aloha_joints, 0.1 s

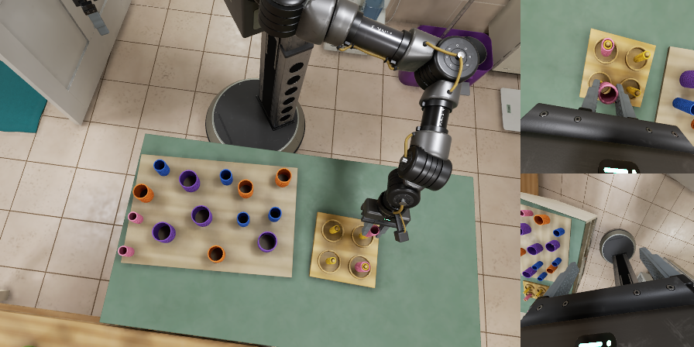R joints 135 -9 -108 86 -67 46 -172, 453 60 428, 0 0 -100, 0 -100 0, 110. L joints 95 142 -104 97 -58 -8 -82, 7 780 140, 22 31 -92, 82 -57 1, 27. Torso joints 875. Camera 363 748 1101, -14 -25 -96, -91 41 3
[1.662, 2.474, -1.812, 1.686, -1.004, -0.146, -1.437, 0.25, 2.348, -0.159, -1.884, 1.500, -1.166, 0.795, -3.010, 1.00, 0.875]

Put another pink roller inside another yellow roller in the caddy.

[1.662, 2.474, -1.812, 1.662, -1.003, -0.156, -1.407, 0.16, 2.348, -0.159, -1.884, 1.499, -1.166, 0.795, -3.011, 1.00, 0.875]
